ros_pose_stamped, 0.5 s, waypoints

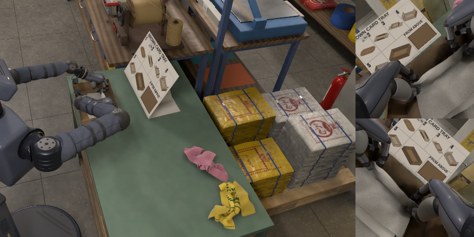R 615 -68 866, 29 -7 -95, 88 -37 29, 5, tips 18 32 124, 23 52 126, 6 51 125, -10 42 58, -22 40 52. L 713 54 867, 13 -28 -95, -61 73 -30, 2, tips 15 -37 123, 24 -53 126, 6 -55 125, -10 -42 57, -22 -42 52. Base. Camera -463 -956 2270, 64 29 -72, 51 -85 11
right_pose: {position: {x: 0.6150, y: -0.0678, z: 0.8664}, orientation: {x: 0.820, y: 0.552, z: 0.103, w: 0.111}}
right_gripper: {position: 0.0048}
right_thumb: {thumb_x: 0.0177, thumb_y: 0.0318, thumb_z: 0.1239}
right_index: {index_x: 0.0228, index_y: 0.0523, index_z: 0.1259}
right_middle: {middle_x: 0.0065, middle_y: 0.0509, middle_z: 0.1252}
right_ring: {ring_x: -0.0098, ring_y: 0.0418, ring_z: 0.0577}
right_little: {little_x: -0.0215, little_y: 0.0404, little_z: 0.0522}
left_pose: {position: {x: 0.7135, y: 0.0538, z: 0.8671}, orientation: {x: -0.332, y: 0.930, z: -0.155, w: 0.014}}
left_gripper: {position: 0.0016}
left_thumb: {thumb_x: 0.0151, thumb_y: -0.0374, thumb_z: 0.1235}
left_index: {index_x: 0.0237, index_y: -0.0531, index_z: 0.1258}
left_middle: {middle_x: 0.0064, middle_y: -0.0550, middle_z: 0.1251}
left_ring: {ring_x: -0.0101, ring_y: -0.0424, ring_z: 0.0574}
left_little: {little_x: -0.0223, little_y: -0.0419, little_z: 0.0518}
base: {forward: 0.0000, left: 0.0000, turn_left: 0.000}

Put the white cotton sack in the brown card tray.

right_pose: {position: {x: 0.6153, y: -0.0681, z: 0.8658}, orientation: {x: 0.820, y: 0.552, z: 0.103, w: 0.111}}
right_gripper: {position: 0.0412}
right_thumb: {thumb_x: 0.0136, thumb_y: 0.0162, thumb_z: 0.1245}
right_index: {index_x: 0.0235, index_y: 0.0724, index_z: 0.1250}
right_middle: {middle_x: 0.0060, middle_y: 0.0734, middle_z: 0.1252}
right_ring: {ring_x: -0.0098, ring_y: 0.0407, ring_z: 0.0636}
right_little: {little_x: -0.0212, little_y: 0.0388, little_z: 0.0598}
left_pose: {position: {x: 0.7137, y: 0.0538, z: 0.8674}, orientation: {x: -0.332, y: 0.930, z: -0.155, w: 0.014}}
left_gripper: {position: 0.0362}
left_thumb: {thumb_x: 0.0152, thumb_y: -0.0209, thumb_z: 0.1245}
left_index: {index_x: 0.0236, index_y: -0.0724, index_z: 0.1253}
left_middle: {middle_x: 0.0065, middle_y: -0.0723, middle_z: 0.1252}
left_ring: {ring_x: -0.0101, ring_y: -0.0411, ring_z: 0.0639}
left_little: {little_x: -0.0214, little_y: -0.0400, little_z: 0.0573}
